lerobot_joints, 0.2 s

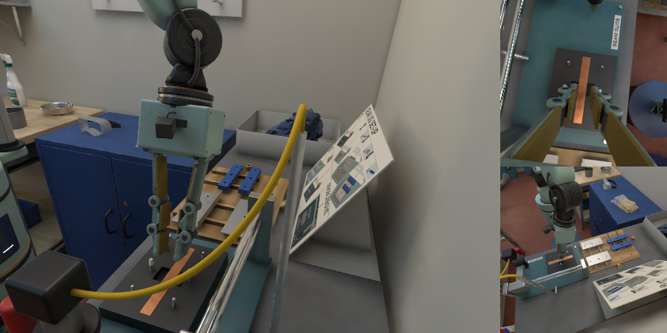R joints -8 30 119 -32 37 -56, 672 -22 88, 1 -32 -95, -100 -1 -1, 26. Torso joints 155. Camera 899 -373 439, -23 87 -44, 96 28 5
{"j1.pos": -7.7, "j2.pos": 30.3, "j3.pos": 119.0, "j4.pos": -31.9, "j5.pos": 37.1, "j6.pos": -55.9, "grip.pos": 15, "t1.pos": 155.1}

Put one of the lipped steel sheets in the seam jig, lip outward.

{"j1.pos": -9.7, "j2.pos": 28.6, "j3.pos": 117.5, "j4.pos": -23.2, "j5.pos": 38.7, "j6.pos": -62.0, "grip.pos": 15, "t1.pos": 155.0}
